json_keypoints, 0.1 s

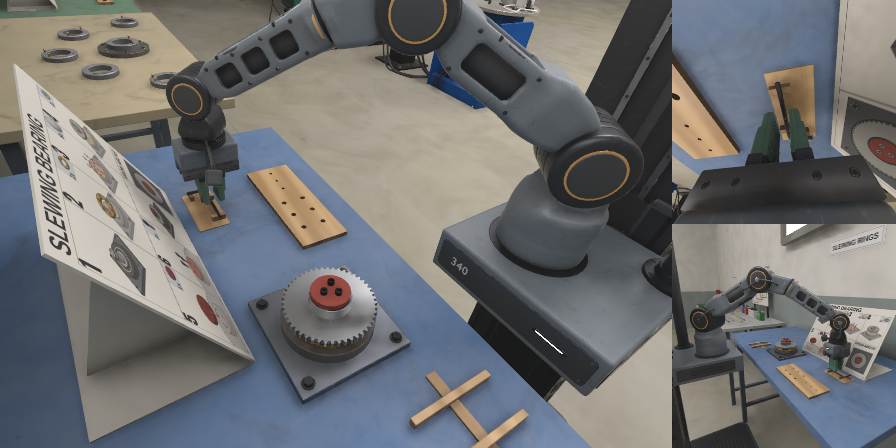R 476 -395 42, 0 0 -100, 100 -3 0, 16. Base. Camera 652 214 482, -47 -61 -63, -83 55 8
{"arm": {"points": [475.5, -394.4, 162.1, 457.7, -394.4, 42.1, 493.3, -395.6, 42.1]}, "base": [0.0, 0.0, 0.000]}

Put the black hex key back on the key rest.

{"arm": {"points": [459.7, -390.3, 198.9, 421.8, -389.7, 78.9, 497.4, -392.2, 78.8]}, "base": [-0.1, 0.0, 0.000]}
